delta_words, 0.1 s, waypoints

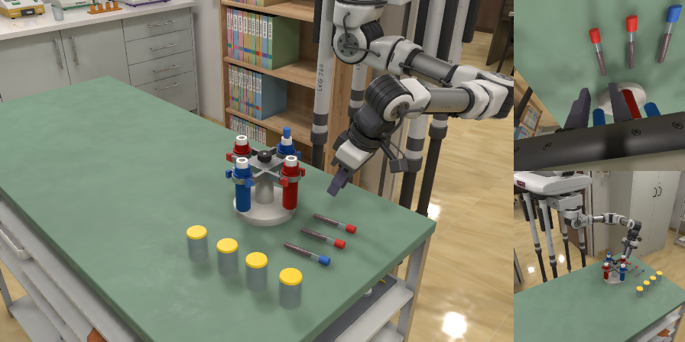R 165 512 832, -29 93 21, -58 0 -81, 28. Base. Camera 608, 0 50 87, 100 0 0

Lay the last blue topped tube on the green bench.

R left 41 up 48 away 45 tipnear 5 tipright 7 open 3 B500501500
